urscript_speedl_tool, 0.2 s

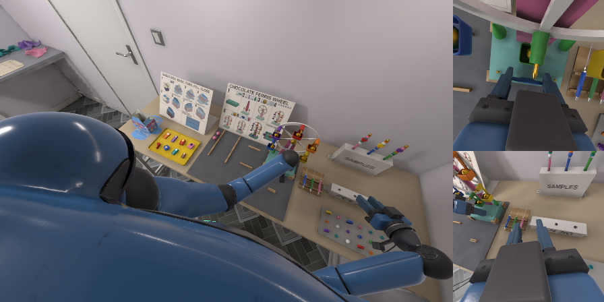R 550 605 163, 9 53 84, 99 0 -11, 33. L 306 753 397, 18 92 35, 89 0 -47, 63. Base. Camera 823, 0 84 55, 100 0 0

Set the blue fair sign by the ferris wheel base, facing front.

speedl(in_tool([0.000, 0.000, 0.000, 0.00, 0.00, 0.00]), a=5) # right
rq_move(166) # right
speedl(in_tool([-0.005, -0.003, 0.009, 0.00, 0.00, 0.00]), a=5) # left
rq_move(106) # left
set_base([0.000, 0.000, 0.00])
